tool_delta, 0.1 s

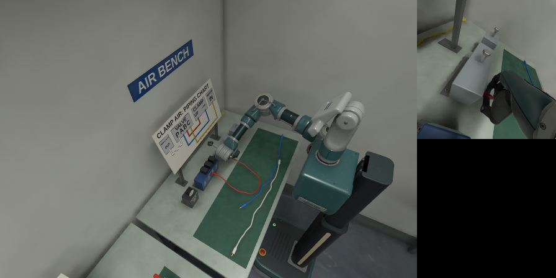R 53 1051 797, -10 99 7, 57 0 82, 0, tips 17 35 106, 19 56 108, 7 45 63, -10 43 56, -22 41 51. Base. Camera 1081, -5 74 67, 100 7 0

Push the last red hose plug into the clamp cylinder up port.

R510499501500500500501t504519489i504482488m500500500r500500500l500500500 B500500500
